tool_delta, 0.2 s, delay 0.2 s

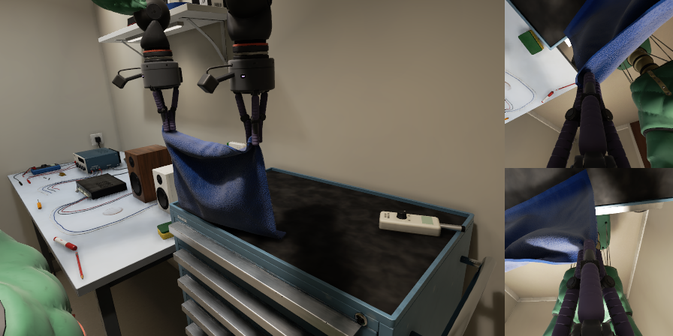R -3 119 586, -2 100 4, 93 3 -36, 7. L -209 107 735, 0 100 1, 62 1 -79, 5. Camera 1331, -2 29 96, 100 7 0

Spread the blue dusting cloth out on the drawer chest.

R436505415496497525498 L491525430500500500495
